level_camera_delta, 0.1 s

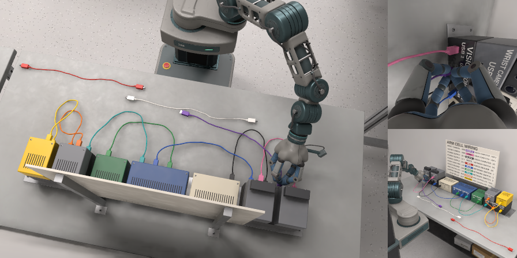R 315 1188 235, -18 70 -69, -77 -53 -34, 7, tips 0 -18 155, 9 0 151, 0 8 151, -21 0 157. Base. Camera 1248, 1 94 34, 100 -1 0

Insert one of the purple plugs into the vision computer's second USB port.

R499501495501501499493t500522487i477500482m500477482r539501473 B500500500
